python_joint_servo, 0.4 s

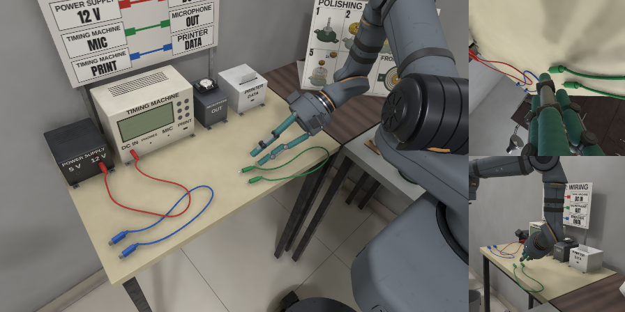R joints -1 42 68 111 -104 -65 108, 494 33 53, 14 81 -57, -10 -56 -82, 24. Torso joints 842. Camera 138 429 633, 50 -44 -75, -59 -80 7
arm.servo_j([-0.012, 0.738, 1.192, 1.946, -1.820, -1.138, 1.885])
arm.gripper.move(0.024)
torso.move(0.842)

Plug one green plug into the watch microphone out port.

arm.servo_j([-0.013, 0.742, 1.195, 1.948, -1.818, -1.130, 1.876])
